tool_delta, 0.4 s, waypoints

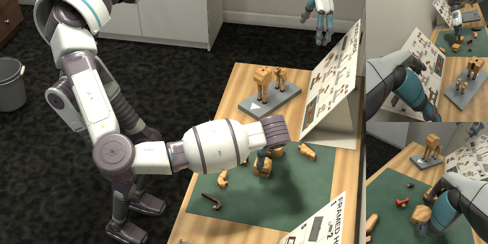R 174 1215 1191, -13 99 4, 37 1 93, 45, tips 22 13 153, 21 103 155, 8 54 93. L 398 1042 1650, -23 97 -1, -29 -6 96, 119, tips 21 14 152, 30 -130 154, 6 -130 154. Camera 1290, -5 66 75, 100 7 0

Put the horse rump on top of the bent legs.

R495500532t500499500i500500500m500500500 L500500500t500500500
